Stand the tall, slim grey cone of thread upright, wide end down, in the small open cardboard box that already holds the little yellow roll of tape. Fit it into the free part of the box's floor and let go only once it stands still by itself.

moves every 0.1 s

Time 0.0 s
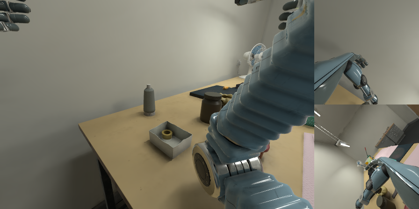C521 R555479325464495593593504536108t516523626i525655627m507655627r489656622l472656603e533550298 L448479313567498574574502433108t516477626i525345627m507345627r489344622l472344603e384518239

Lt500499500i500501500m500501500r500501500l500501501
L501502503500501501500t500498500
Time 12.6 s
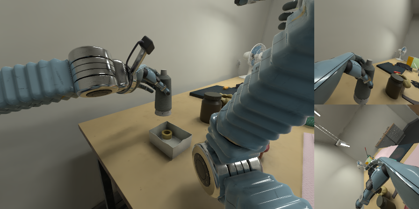C521 R555480325464495593593504536108t516523626i525655627m507655627r489656622l472656603e533550298 L508527352577560522515516402045t516441627i524380627m506379627r489381622l472381606e407525284

L515504459500503501500e501494499
L512506468500503501500e503495500
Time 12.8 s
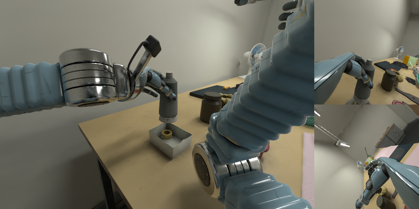C521 R555480325464495593593504536108t516523626i525655627m507655627r489656622l472656603e533550298 L511528343577560521513517402045t516441627i524380627m506379627r489382622l472381606e408523284

L508507478e501500501
L505506487e501500501
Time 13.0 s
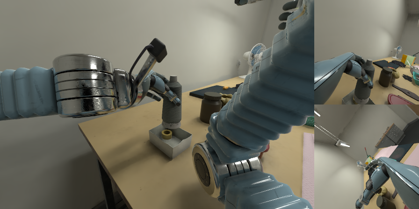C521 R555479325464495593593504536108t516523626i525655627m507655627r489656622l472656603e533550298 L513529338577560520512517402045t516441627i524380627m506379627r489382622l472381606e408523284

L503504494
hold
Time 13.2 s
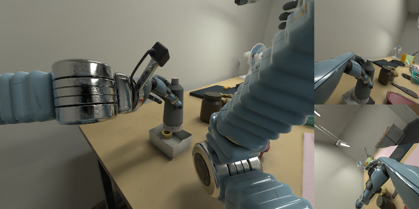C521 R555479325464495593593504536108t516523626i525655627m507655627r489656622l472656603e533550298 L513531336578560519511517402045t516441627i524380627m506379627r489382622l472381606e408523285

hold
hold
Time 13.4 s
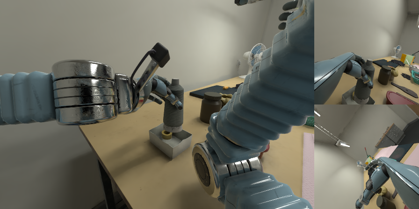C521 R555480325464495593593504536108t516523626i525655627m507655627r489656622l472656603e533550298 L514531336577560519511517402045t516441627i524380627m506379627r489382622l472381606e408523285

L500506499
L501513499500500499500
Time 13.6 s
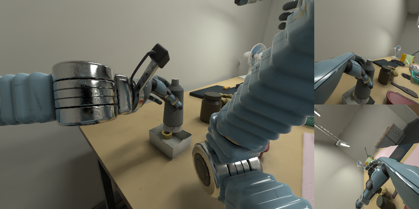C521 R555480325464495593593504536108t516523626i525655627m507655627r489656622l472656603e533550298 L513532336577560519511517402045t516441627i524380627m506379627r489382622l472381606e408524285

L501520499
L500523499i500506500r500502500
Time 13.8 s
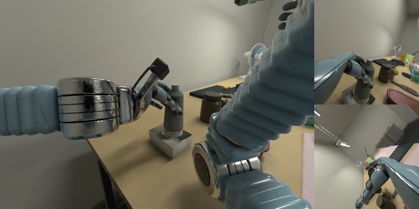C521 R555480325464495593593504536108t516523626i525655627m507655627r489656622l472656603e533550298 L514536336578560519511516402045t516441627i524380627m506379627r489382622l472381606e408526285

L500523499
L500521500
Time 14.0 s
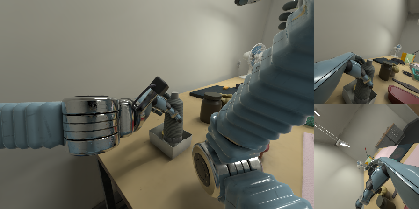C521 R555480325464495593593504536108t516523626i525655627m507655627r489656622l472656603e533550298 L514541336578559519511517402045t516441627i524380627m506379627r489382622l472381606e408529286

L500517500
L500512499
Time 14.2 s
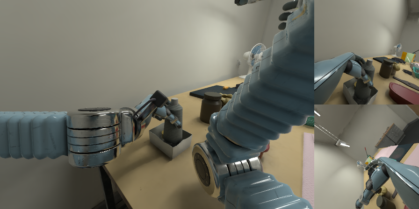C521 R555480325464495593593504536108t516523626i525655627m507655627r489656622l472656603e533550298 L514546336578560519511517402045t516441627i525380627m506379627r489382622l472381606e408532287

L500509499
L500507499
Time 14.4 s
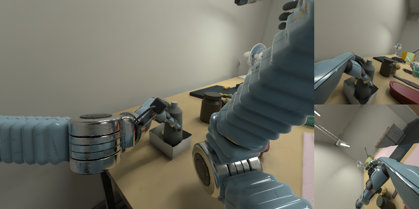C521 R555480325464495593593504536108t516523626i525655627m507655627r489656622l472656603e533550298 L514548336578560519511517402045t516441627i525380627m506379627r489382622l472381606e408533287

hold
hold
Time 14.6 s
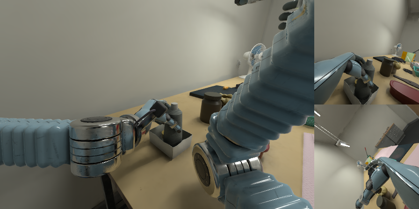C521 R555480325464495593593504536108t516523626i525655627m507655627r489656622l472656603e533550298 L514549336578559519511517402045t517441627i525380627m506379627r489382622l472381606e408534287

hold
L500501500t500498500i500503500m500502500r500501500
Lt500501500i500500501m500501500r500501500
Lt500502500i500498500m500498500r500498500l500498500
Lt500504500i500496500m500495500r500495500l500495500
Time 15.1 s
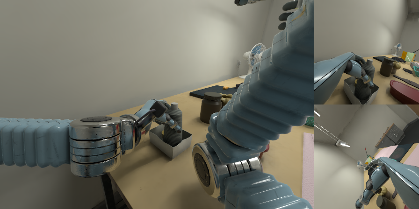C521 R555480325464495593593504536108t516523626i525655627m507655627r489656622l472656603e533550298 L514549336578559519511517402047t517442628i525379628m506378627r489381622l472381606e408534287

Lt499511500i500490499m500489499r500490501l500489500
Lt499513500i500489499m500489500r500487500l500486500
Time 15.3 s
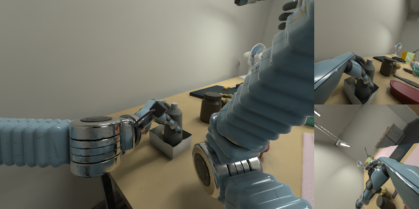C521 R555480325464495593593504536108t516523626i525655627m507655627r489656622l472656603e533550298 L514549336578560519511516402055t517446628i525375628m506373627r489377623l472375606e408534287

Lt499512500i500493500m500495500r500491500l500490500
Lt500504500i500498500r500496499
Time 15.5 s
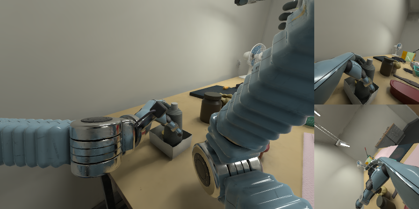C521 R555480325464495593593504536108t516523626i525655627m507655627r489656622l472656603e533550298 L514549336578560519511516402071t516455628i525368627m506367627r489369623l472366606e408534287

L498497499t500510499i500490500m500491500r500489500l500488500
L493494498t500514500i500483500m500482499r500477500l500479497
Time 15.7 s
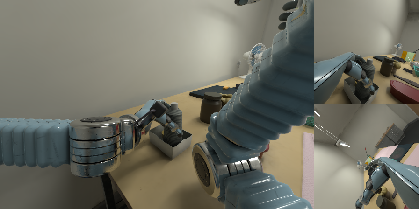C521 R555480325464495593593504536108t516523626i525655627m507655627r489656622l472656603e533550298 L513549336578560519511516402075t516457628i525366627m506366627r489366623l472362606e407534287

L485488496t500520499i500479500m500482499l500483497e486487485
L478481494t501510500m500486500r500487499l500490496
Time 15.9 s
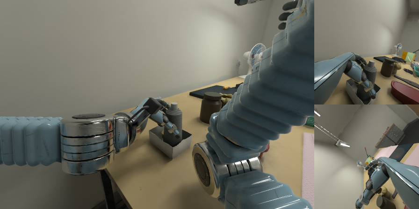C521 R555480325464495593593504536108t516523626i525655627m507655627r489656622l472656603e533550298 L510546336578560519511516402100t516468628i525351628m506352627r489348623l472345604e404531284

L472476492t500509498l500499499
L467471492
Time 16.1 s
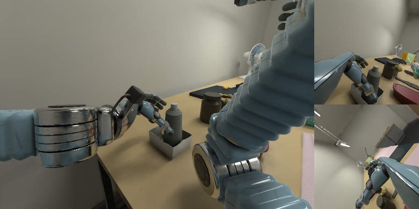C521 R555480325464495593593504536108t516523626i525655627m507655627r489656622l472656603e533551298 L504541334578559519511517402108t517474628i525345627m506345627r489344623l472343602e399528277

L465468492
L467468492
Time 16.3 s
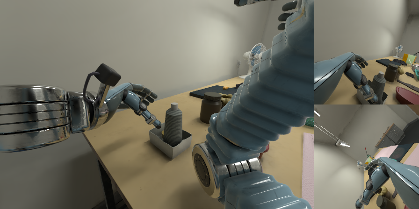C521 R555480325464495593593504536108t516523626i525655627m507655627r489656622l472656603e533551298 L496534332578560519511516402108t516476626i525345627m506345628r489344622l473348606e393524268

L472471493t500501500
L478475494
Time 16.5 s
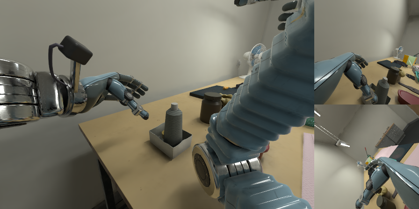C521 R555480325464495593593504536108t516523626i525655627m507655627r489656622l472656603e533551298 L490528331578559519511516402108t516476626i525345627m506345628r489344622l473348606e389522260

L484481496
L489486497
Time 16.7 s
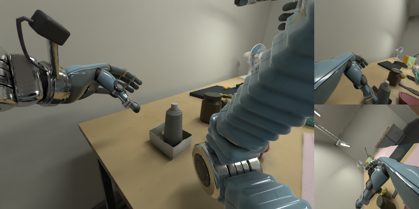C521 R555480325464495593593504536108t516523626i525655627m507655627r489656622l472656603e533551298 L486524330578560519511516402108t516477626i525345627m506345628r489344622l473348606e387520255

L494492498
hold
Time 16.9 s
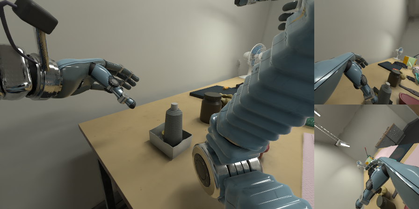C521 R555480325464495593593504536108t516523626i525655627m507655627r489656622l472656603e533551298 L485522329578560519511516402108t516477626i525345627m506345628r489344622l473348606e386520253

hold
L500500500
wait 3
L499500500
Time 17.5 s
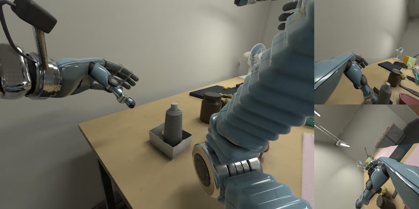C521 R555480325464495593593504536108t516523626i525655627m507655627r489656622l472656603e533551298 L485522329578560519511516402108t516477626i525345627m506345628r489344622l473348606e386520253

hold
hold
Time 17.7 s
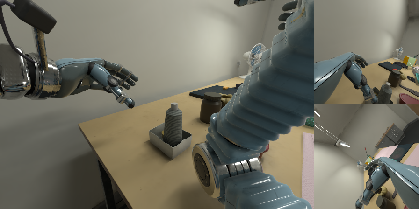C521 R555480325464495593593504536108t516523626i525655627m507655627r489656622l472656603e533551298 L484522329578560519511517402108t516477626i525345627m506345628r489344622l473348606e386520253

hold
hold
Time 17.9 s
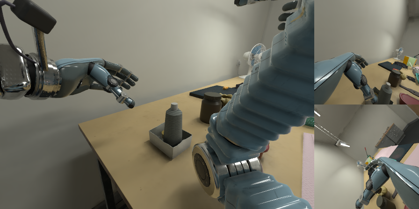C521 R555480325464495593593504536108t516523626i525655627m507655627r489656622l472656603e533551298 L484522330578560519511516402108t516477626i525345627m506345628r489344622l473348606e386520253

hold
hold
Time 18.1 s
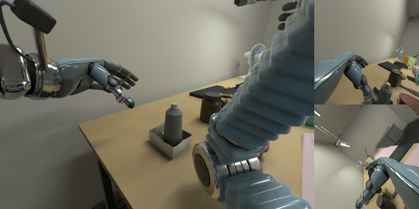C521 R555480325464495593593504536108t516523626i525655627m507655627r489656622l472656603e533551298 L484522330578560519511516402108t516477626i525345627m506345628r489344622l473348606e386520253

hold
hold
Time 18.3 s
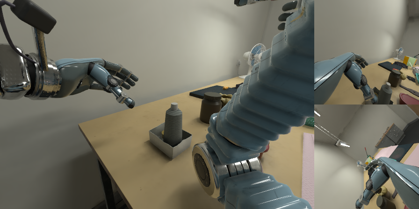C521 R555480325464495593593504536108t516523626i525655627m507655627r489656622l472656603e533551298 L484522330578560519511516402108t516477626i525345627m506345628r489344622l473348606e386520253

done
